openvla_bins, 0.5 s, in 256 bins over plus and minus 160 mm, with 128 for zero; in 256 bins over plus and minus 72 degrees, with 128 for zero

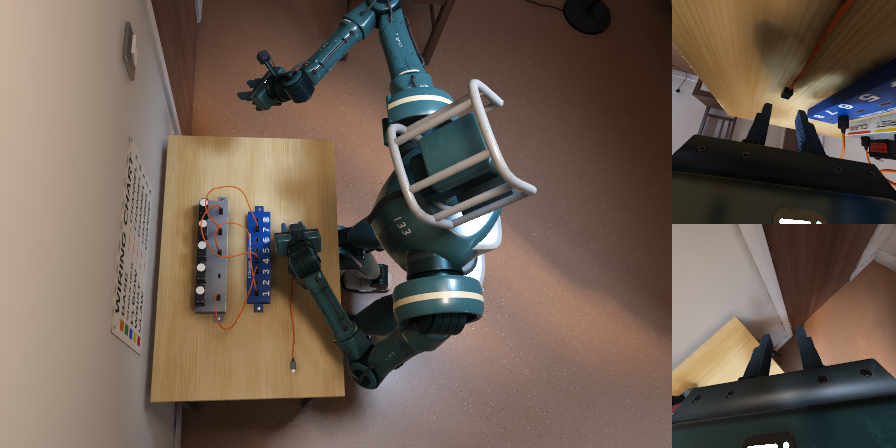R -233 -351 1544, -69 -13 71, 51 -78 36, 34. L -115 9 1558, -21 -39 90, -98 10 -18, 34. Base. Camera 1505, 13 -35 -93

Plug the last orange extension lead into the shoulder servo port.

128 128 128 128 128 128 78 126 134 142 129 129 129 64 128 128 128
